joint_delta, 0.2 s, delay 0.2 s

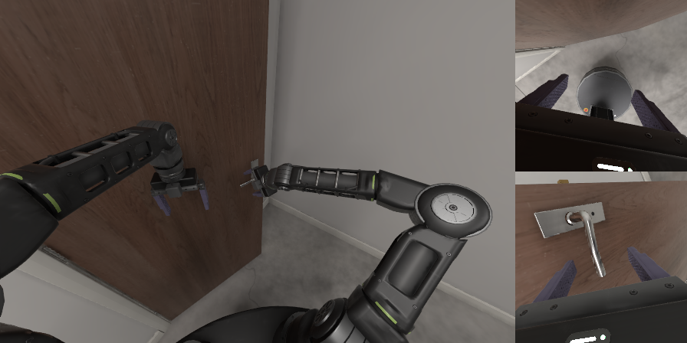R joints 57 32 78 122 -88 31 -44, 593 -96 1035, 67 32 -67, -61 -29 -74, 89. L joints -50 9 -32 99 -15 81 22, 441 139 1114, 0 0 -100, 0 -100 0, 110. Torso joints 549. Camera 56 -17 1567, 75 -15 -65, -19 -98 0

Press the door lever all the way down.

R418547421462428505544446 L500499500501500500500500
